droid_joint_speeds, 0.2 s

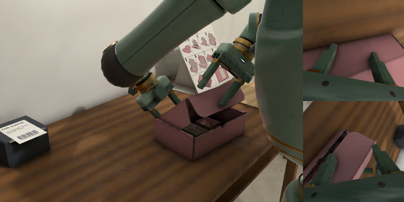R joints 67 19 -98 119 62 -56 -43, 279 112 168, 0 67 -74, 26 72 64, 70. L joints 46 29 -59 68 119 -96 58, 429 132 43, -33 -52 -79, 17 -85 50, 63. Torso joints 391. Base. Camera -317 619 463, 81 -44 -38, -48 -88 0

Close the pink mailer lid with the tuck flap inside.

[-0.05, 0.01, -0.02, -0.05, -0.04, 0.06, -0.06, 0.36, 0.00, 0.00, 0.00, 0.00, 0.00, 0.00, 0.00, 0.43, 0.000, 0.000, 0.000, 0.00]
